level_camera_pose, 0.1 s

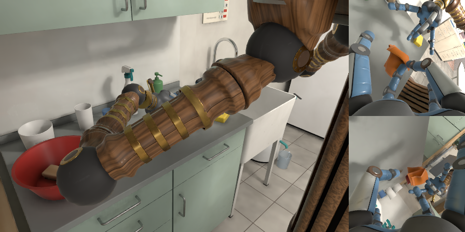R 103 554 1085, -55 50 -67, -32 -86 -39, 60, tips 0 -40 179, 146 0 157, 0 40 179, -146 0 158. L 10 509 934, 52 57 63, 36 -82 44, 0, tips 0 10 176, 116 0 177, 8 -7 173, -116 0 177. Camera 664, 0 49 87, 100 -1 0
R526638521445550433468414461060t500500500i500500500m500500500r500500500 L503627484552557563536418544000t500500500i500500500m500500500r500500500

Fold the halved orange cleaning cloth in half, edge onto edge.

Lt500483488m492522484r500500499
